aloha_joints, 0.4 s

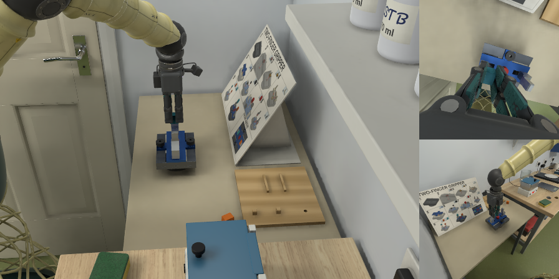R joints 138 12 44 105 -44 -56 65, 672 39 87, 0 0 -100, -11 -99 0, 18. Torso joints 555. Camera 578 -1078 774, 14 81 -57, 98 -18 0
[2.402, 0.201, 0.767, 1.838, -0.767, -0.975, 1.137, 0.16, 0.555]

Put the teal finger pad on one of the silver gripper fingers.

[2.402, 0.200, 0.767, 1.838, -0.768, -0.973, 1.138, 0.30, 0.555]
